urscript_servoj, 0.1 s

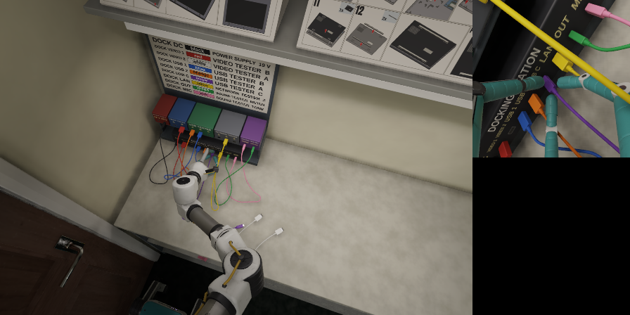R joints 69 21 -109 78 7 -53 -78, 793 -31 51, 81 2 -58, -58 -4 -81, 18, tips 0 -17 199, 13 8 199, -13 8 199. Torso joints 471. Base. Camera 300 -313 1097, 44 15 -88, 34 -94 1
servoj([1.1962, 0.3729, -1.9106, 1.3676, 0.1254, -0.9226, -1.3687])
rq_move(228)
set_thumb([0.000, -0.017, 0.199])
set_index([0.013, 0.008, 0.199])
set_middle([-0.013, 0.008, 0.199])
set_torso([0.471])
set_base([0.000, 0.000, 0.0000])

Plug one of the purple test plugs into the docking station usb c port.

servoj([1.1986, 0.3930, -1.9085, 1.4174, 0.1147, -0.9536, -1.3634])
rq_move(211)
set_thumb([0.000, -0.020, 0.199])
set_index([0.019, 0.011, 0.199])
set_middle([-0.020, 0.011, 0.200])
